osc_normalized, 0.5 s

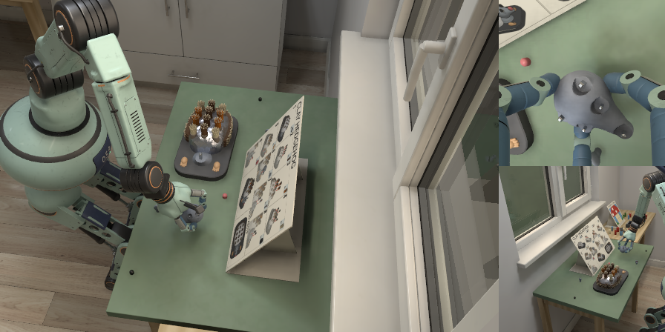R 368 -236 79, 35 26 -90, -72 -54 -44, 45, tips 0 -31 146, 27 15 146, -26 15 146. Base. Camera 587 -961 1210, -6 62 -78, 99 13 2

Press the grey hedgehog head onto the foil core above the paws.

[-0.046, 0.396, 0.198, -0.005, -0.006, 0.476, 0.58, 0.000, 0.000, 0.000, 0.000, 0.000, 0.000, 0.000, 0.000, 0.000, 0.000, 0.000, 0.000]
